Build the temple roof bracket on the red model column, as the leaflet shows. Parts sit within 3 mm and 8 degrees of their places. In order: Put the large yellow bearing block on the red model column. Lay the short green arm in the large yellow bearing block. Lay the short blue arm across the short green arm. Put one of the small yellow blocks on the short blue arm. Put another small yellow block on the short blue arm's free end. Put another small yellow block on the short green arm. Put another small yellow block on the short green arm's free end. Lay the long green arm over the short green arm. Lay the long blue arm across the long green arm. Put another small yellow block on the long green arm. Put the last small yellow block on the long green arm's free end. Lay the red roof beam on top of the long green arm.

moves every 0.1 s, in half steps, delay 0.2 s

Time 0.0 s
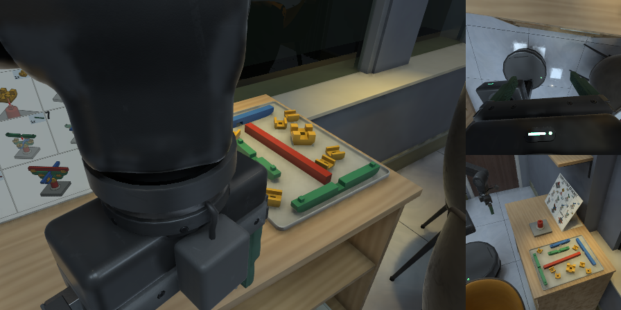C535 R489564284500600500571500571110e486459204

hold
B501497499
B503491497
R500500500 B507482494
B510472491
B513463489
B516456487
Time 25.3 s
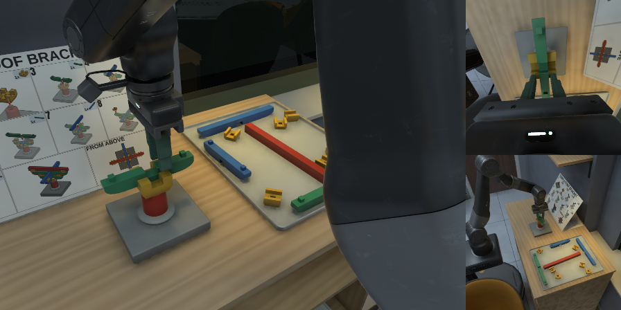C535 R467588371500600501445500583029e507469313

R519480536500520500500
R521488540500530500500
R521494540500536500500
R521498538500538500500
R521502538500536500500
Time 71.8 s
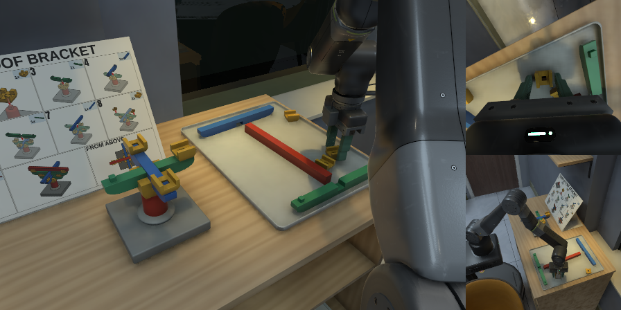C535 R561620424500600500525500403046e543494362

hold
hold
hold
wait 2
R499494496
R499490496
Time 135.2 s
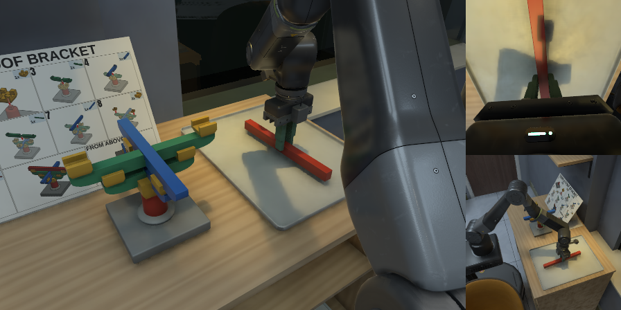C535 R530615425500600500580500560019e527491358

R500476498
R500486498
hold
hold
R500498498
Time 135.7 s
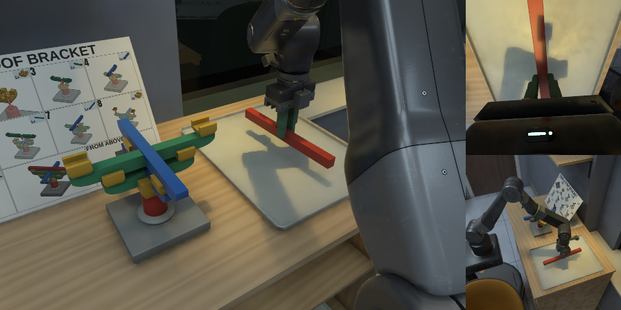C535 R530608425500600500580500560019e527488355

hold
R498494496500498500500
R493488491500494500500
R484474482500486500500
R472458473500476500500
R463446466500470500500
R459442461500466500500
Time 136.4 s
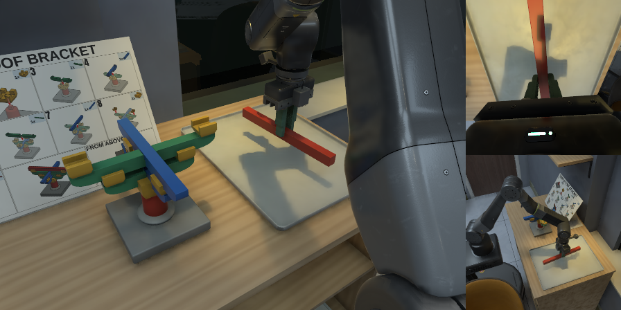C535 R527604423500600500575500566019e526484351

R452440460500462500500
R450440456500462500500
R450442454500462500500
R450444454500462500500
R448446456498462500500
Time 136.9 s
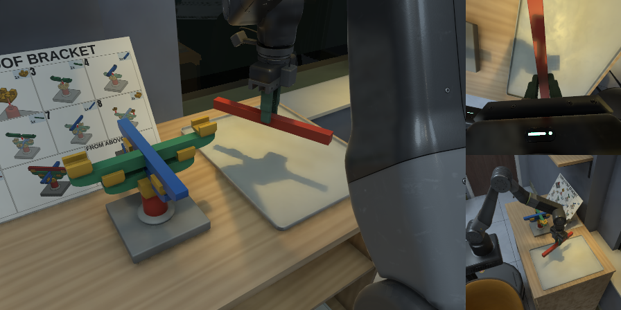C535 R515589412500600500548500587019e523475336

R446446457498462500500
R446450457500462500500
R447452452500462500500
R445456449500462500500
R443462447500462502500
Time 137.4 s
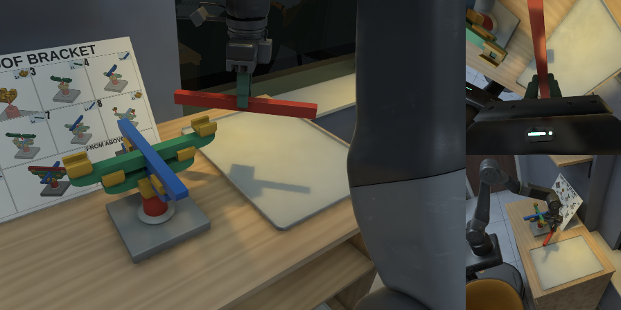C535 R501575400501600500514500599019e521468322

R438470445500464502500
R437478446500464500500
R434486444500462500500
R434494444498462500500
R436500442498462500500
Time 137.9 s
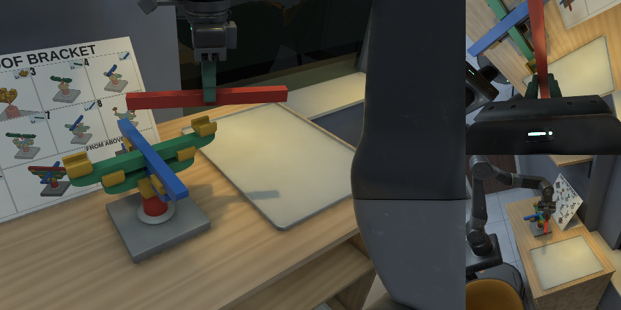C535 R484567386500600501479499598019e519465311

R436504442500462502500
R440508445500468502500
R448516454500476500500
R462522469500486500500
R482522484
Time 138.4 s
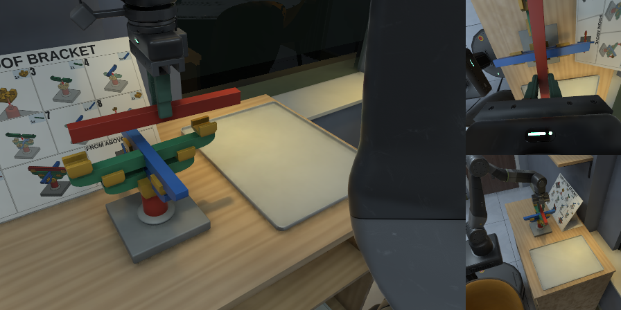C535 R467568371500600501448500585019e514465306

R498514496
hold
hold
R502498498
hold
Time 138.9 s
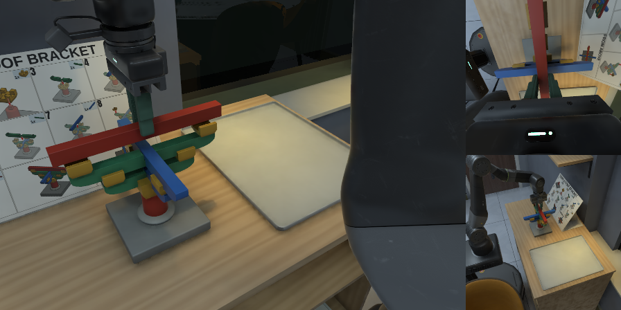C535 R463572368500600501445500583019e512466306

hold
hold
R504498499
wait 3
R502504500
R502508500498500502500
R502510500
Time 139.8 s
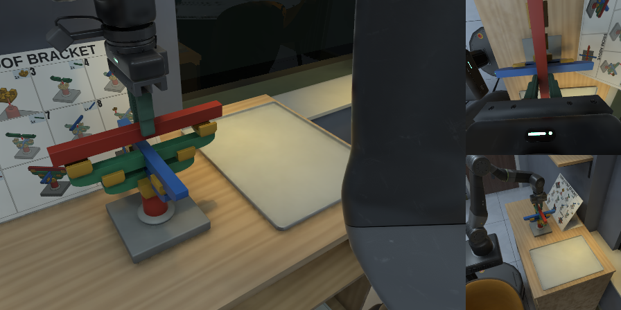C535 R463572368500600501445500583019e512466306

R502510498
R502510498
R502510500
hold
hold
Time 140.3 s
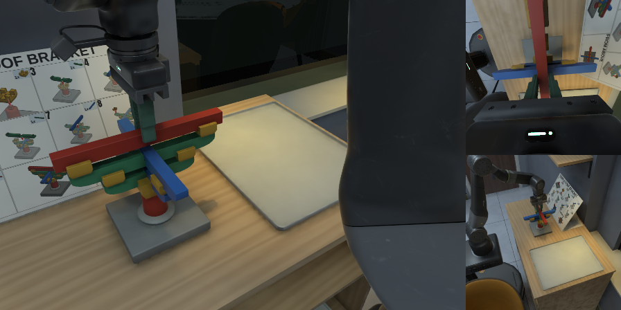C535 R463576369499600500445500583019e511466308

hold
R502502498500500500514
R502502498500500500510
hold
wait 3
R500492500
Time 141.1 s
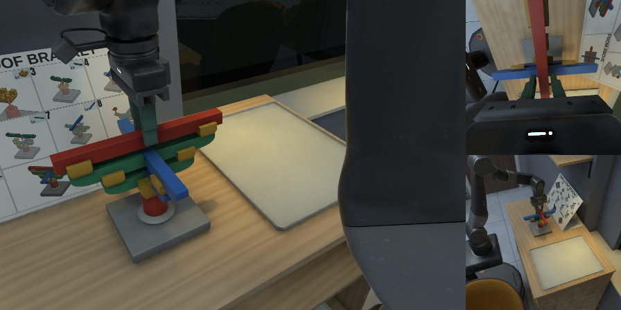C535 R463576368499600500445500583029e511466308

R500484500
R500468500
R500446498
R509432489500500500531
R525430475
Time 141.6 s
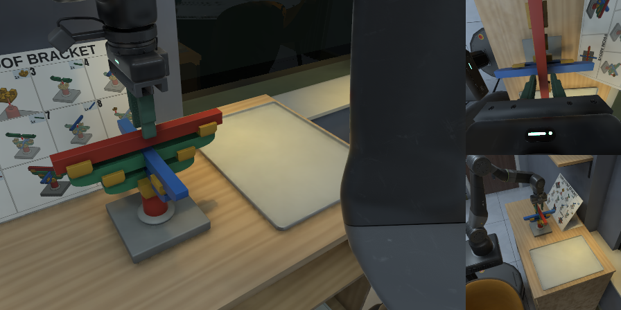C535 R463569369499600500445500583029e514465306

R543434458
R557438442
R561446438
R553456443
R539468457
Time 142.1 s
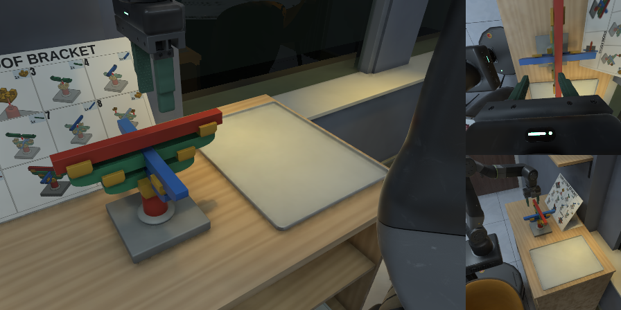C535 R474552357499600500445500583060e531460291

R525480473
R512490486
hold
hold
hold
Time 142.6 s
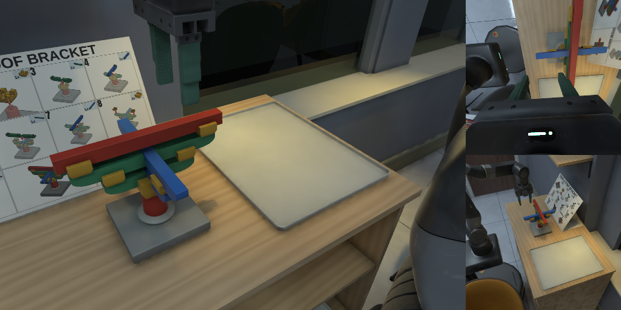C535 R481547350499600500445500583060e539459284

hold
hold
hold
hold
hold
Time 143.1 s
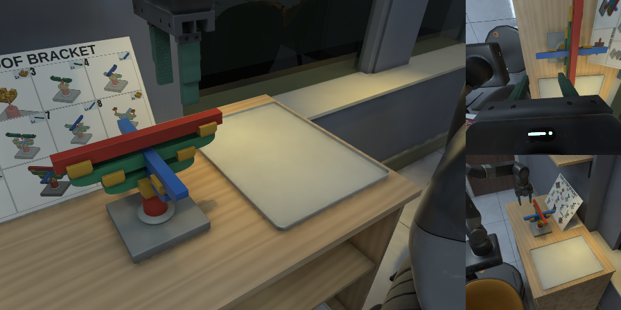C535 R480547350500600500445500583060e539459285

hold
hold
hold
hold
hold
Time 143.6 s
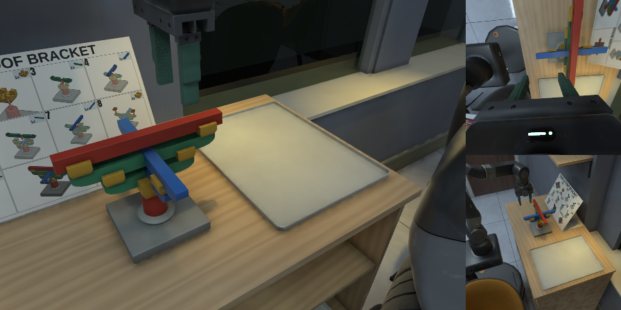C535 R480547350500600500445500583060e539459285

done
